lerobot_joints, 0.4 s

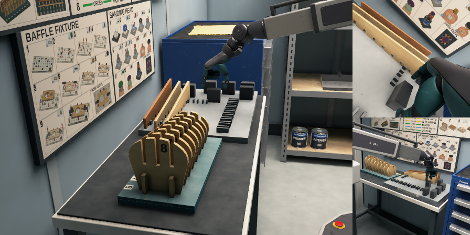R joints 25 75 150 21 -42 -34, 713 -249 92, 0 0 -100, 100 -4 0, 44, tips 15 4 122, 15 90 122, 6 36 87, -9 32 78, -18 32 70. Torso joints 687. Base. Camera 625 1204 518, 16 -92 -36, -99 -15 -4
{"j1.pos": 25.2, "j2.pos": 75.4, "j3.pos": 150.2, "j4.pos": 20.5, "j5.pos": -42.4, "j6.pos": -34.3, "grip.pos": 47, "thumb_x.pos": 14.7, "thumb_y.pos": 4.4, "thumb_z.pos": 122.2, "index_x.pos": 15.2, "index_y.pos": 90.4, "index_z.pos": 122.0, "middle_x.pos": 6.1, "middle_y.pos": 36.3, "middle_z.pos": 86.8, "ring_x.pos": -8.8, "ring_y.pos": 31.6, "ring_z.pos": 78.4, "little_x.pos": -18.0, "little_y.pos": 32.3, "little_z.pos": 70.0, "t1.pos": 687.0, "forward.pos": 0.0, "left.pos": 0.0, "turn_left.pos": 0.0}

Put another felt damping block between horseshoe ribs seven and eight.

{"j1.pos": 25.2, "j2.pos": 74.1, "j3.pos": 153.4, "j4.pos": 20.9, "j5.pos": -41.2, "j6.pos": -34.9, "grip.pos": 47, "thumb_x.pos": 14.6, "thumb_y.pos": 4.2, "thumb_z.pos": 122.1, "index_x.pos": 15.2, "index_y.pos": 90.7, "index_z.pos": 121.8, "middle_x.pos": 6.1, "middle_y.pos": 36.2, "middle_z.pos": 86.9, "ring_x.pos": -9.2, "ring_y.pos": 30.9, "ring_z.pos": 77.6, "little_x.pos": -17.7, "little_y.pos": 32.4, "little_z.pos": 70.0, "t1.pos": 687.1, "forward.pos": 0.1, "left.pos": 0.0, "turn_left.pos": 0.0}
